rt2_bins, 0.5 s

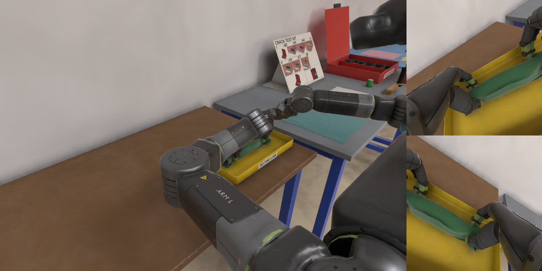R 577 -332 834, 11 16 -98, 99 4 11, 22, tips 15 23 126, 22 58 123, 8 62 131, -10 43 56, -22 42 51. L 571 -170 829, 11 -15 -98, -99 -3 -10, 23, tips 15 -24 125, 24 -63 127, 6 -63 126, -10 -43 56, -22 -41 51. Base. Camera 46 420 1353, 65 -58 -50, -67 -75 0

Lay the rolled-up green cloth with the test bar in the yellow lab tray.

0 126 128 126 129 144 127 236 128 128 128 128 128 128 128 129 129 128 128 128 128 128 128 126 127 126 127 143 128 232 128 129 129 128 128 128 128 128 128 128 128 128 128 128 128 128 128 128
